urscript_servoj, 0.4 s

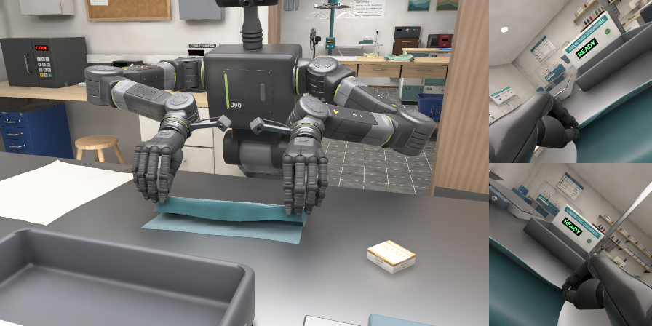R joints 100 21 -97 93 -158 65 -93, 671 -2 47, 50 6 -87, 86 10 50, 0, tips 15 40 125, 21 53 126, 4 49 126, -13 47 122, -28 49 109. L joints 71 48 -59 108 16 -68 64, 650 242 45, 49 6 -87, -86 -10 -50, 0, tips 15 -38 126, 21 -50 126, 4 -47 126, -12 -47 122, -28 -48 109. Torso joints 180. Camera 1257 343 340, -90 -28 -33, -29 96 -1
servoj([1.7490, 0.3578, -1.6958, 1.6160, -2.7519, 1.1280, -1.6259]) # right
rq_move(255) # right
set_thumb([0.015, 0.040, 0.125]) # right
set_index([0.021, 0.053, 0.126]) # right
set_middle([0.004, 0.049, 0.126]) # right
set_ring([-0.013, 0.047, 0.122]) # right
set_little([-0.028, 0.049, 0.109]) # right
servoj([1.2416, 0.8456, -1.0373, 1.8826, 0.2863, -1.1955, 1.1205]) # left
rq_move(255) # left
set_thumb([0.015, -0.038, 0.126]) # left
set_index([0.021, -0.050, 0.126]) # left
set_middle([0.004, -0.047, 0.126]) # left
set_ring([-0.012, -0.047, 0.122]) # left
set_little([-0.028, -0.048, 0.109]) # left
set_torso([0.180])

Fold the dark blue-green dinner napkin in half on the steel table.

servoj([1.7147, 0.3470, -1.7103, 1.5741, -2.7933, 1.0942, -1.6084]) # right
set_thumb([0.017, 0.054, 0.121]) # right
set_index([0.020, 0.045, 0.124]) # right
set_middle([0.005, 0.043, 0.124]) # right
set_ring([-0.012, 0.048, 0.122]) # right
set_little([-0.028, 0.050, 0.109]) # right
servoj([1.2278, 0.8347, -1.0690, 1.8397, 0.2489, -1.1474, 1.1492]) # left
set_thumb([0.016, -0.054, 0.120]) # left
set_index([0.020, -0.044, 0.123]) # left
set_middle([0.004, -0.044, 0.124]) # left
set_little([-0.028, -0.049, 0.109]) # left
